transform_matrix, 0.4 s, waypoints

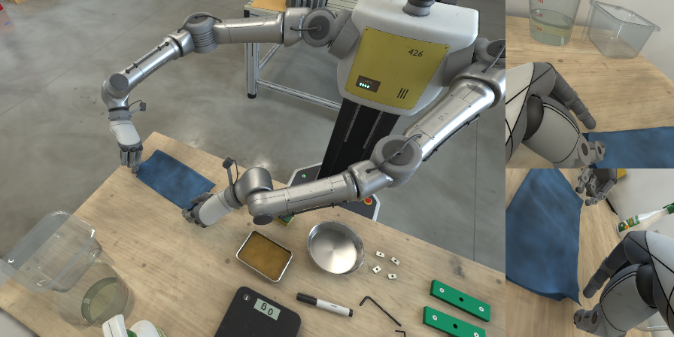R 628 -637 30, 44 -3 -90, 41 89 18, 8, tips 16 33 134, 17 67 135, 7 47 80, -11 44 71. L 664 -389 26, -12 -75 -65, -99 13 4, 8, tips 16 -33 134, 16 -68 135, 7 -47 80, -11 -43 72. Camera 948 -49 759, -54 -26 -80, -44 90 1
right matrix: -0.795 0.413 0.444 0.628 0.449 0.893 -0.028 -0.637 -0.408 0.178 -0.895 0.030; gripper: 0.008; thumb: 0.016 0.033 0.134; index: 0.017 0.067 0.135; middle: 0.007 0.047 0.080; ring: -0.011 0.044 0.071
left matrix: -0.056 -0.991 -0.124 0.664 -0.644 0.131 -0.754 -0.389 0.763 0.038 -0.645 0.026; gripper: 0.008; thumb: 0.016 -0.033 0.134; index: 0.016 -0.068 0.135; middle: 0.007 -0.047 0.080; ring: -0.011 -0.043 0.072

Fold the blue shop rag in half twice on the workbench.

right matrix: -0.881 0.361 0.307 0.637 0.374 0.927 -0.018 -0.641 -0.291 0.099 -0.952 0.073; gripper: 0.017; thumb: 0.015 0.027 0.134; index: 0.017 0.073 0.135; ring: -0.011 0.044 0.072
left matrix: -0.083 -0.990 -0.112 0.678 -0.643 0.139 -0.753 -0.360 0.761 0.009 -0.648 0.069; gripper: 0.017; thumb: 0.015 -0.027 0.134; index: 0.016 -0.074 0.135
